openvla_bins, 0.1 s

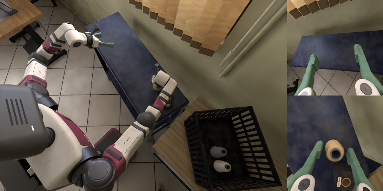R 97 -92 993, 3 -2 100, 100 6 -3, 67. L -229 -334 917, 54 -28 80, 72 64 -26, 100. Camera 1915, -1 -37 -93

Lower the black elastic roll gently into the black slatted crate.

128 128 128 128 128 128 183 128 128 128 128 128 128 255
